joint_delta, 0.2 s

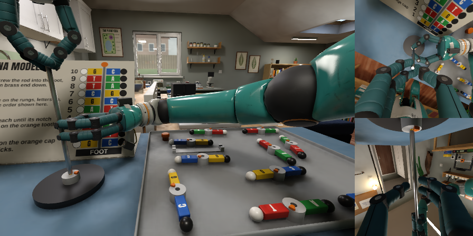R joints 74 31 -54 51 -24 77 -10, 530 41 125, -30 95 1, -95 -30 0, 16, tips 0 -17 145, 12 17 147, -12 16 147. L joints 117 42 -73 79 -76 98 -16, 519 45 242, 0 1 -100, 17 -98 -1, 0, tips 0 6 144, 12 -9 146, -12 1 143. Torso joints 448. Base. Head -24 15. Camera 191 -38 218, 88 -39 -26, -40 -91 0

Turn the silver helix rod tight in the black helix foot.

R500501500502500499500501t500500500i500500500m500501500 L486501523506487516215500t500480488i500520490m500510494 B500500500
